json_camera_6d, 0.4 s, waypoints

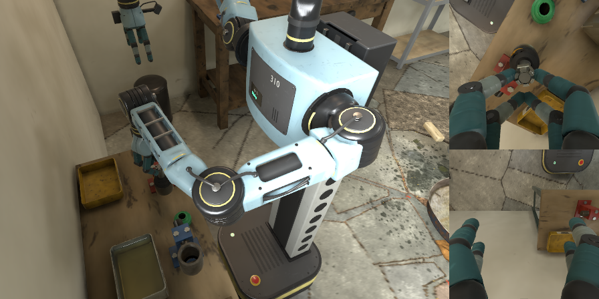R -272 -320 919, 0 69 72, 41 66 -63, 112, tips 19 -66 131, 19 66 131, -19 66 131, -19 -66 131. L -199 44 818, 0 69 72, -51 62 -60, 19, tips 19 18 130, 19 -17 130, -19 -5 131, -19 6 131. Base. Camera 778, 0 -69 -72
{"right": {"position": [-0.272, -0.320, 0.919], "rotation": [0.914, -0.295, 0.280, 0.407, 0.660, -0.632], "gripper": 0.112, "thumb": [0.019, -0.066, 0.131], "index": [0.019, 0.066, 0.131], "middle": [-0.019, 0.066, 0.131], "ring": [-0.019, -0.066, 0.131]}, "left": {"position": [-0.199, 0.044, 0.818], "rotation": [0.863, 0.363, -0.351, -0.505, 0.625, -0.595], "gripper": 0.019, "thumb": [0.019, 0.018, 0.130], "index": [0.019, -0.017, 0.130], "middle": [-0.019, -0.005, 0.131], "ring": [-0.019, 0.006, 0.131]}, "base": [0.000, 0.000, 0.000]}

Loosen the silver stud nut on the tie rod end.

{"right": {"position": [-0.271, -0.321, 0.919], "rotation": [0.914, -0.294, 0.281, 0.407, 0.661, -0.631], "gripper": 0.112, "thumb": [0.019, -0.066, 0.131], "index": [0.019, 0.066, 0.131], "middle": [-0.019, 0.066, 0.131], "ring": [-0.019, -0.066, 0.131]}, "left": {"position": [-0.200, 0.050, 0.811], "rotation": [0.999, 0.025, -0.029, -0.038, 0.724, -0.689], "gripper": 0.004, "thumb": [0.019, 0.006, 0.125], "index": [0.019, 0.003, 0.121], "middle": [-0.019, 0.018, 0.117], "ring": [-0.019, -0.017, 0.117]}, "base": [0.000, 0.000, 0.000]}
